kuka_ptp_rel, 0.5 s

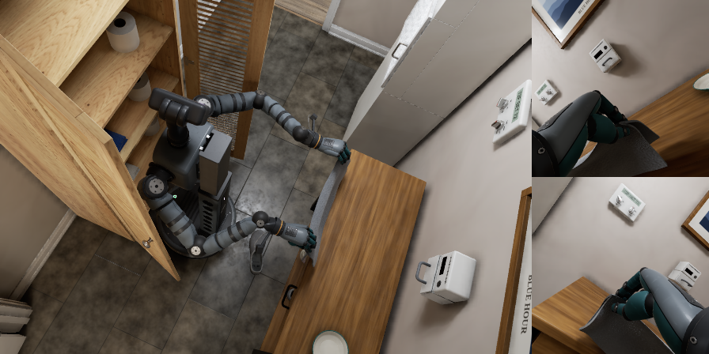R joints -67 49 -126 87 -17 -46 -53, -549 -303 968, -67 -7 -74, -74 -7 67, 3, tips 15 36 126, 21 54 127, 4 53 127, -13 47 122, -28 49 109. L joints -62 25 -133 89 -7 -57 -47, -549 125 967, -66 -4 -75, 75 6 -66, 3, tips 15 -34 126, 22 -51 126, 4 -54 127, -13 -53 121, -28 -50 109. Torso joints 602. Camera -346 549 2402, 4 -39 -92, -91 -39 13

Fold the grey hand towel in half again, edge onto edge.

R: PTP_REL {A1 0.42, A2 0.82, A3 -2.03, A4 -3.29, A5 -15.07, A6 -5.71, A7 11.90}
R: GRIP(0.0)
L: PTP_REL {A1 -1.60, A2 -3.06, A3 2.00, A4 -2.35, A5 -7.59, A6 -9.05, A7 2.62}
L: GRIP(0.0)
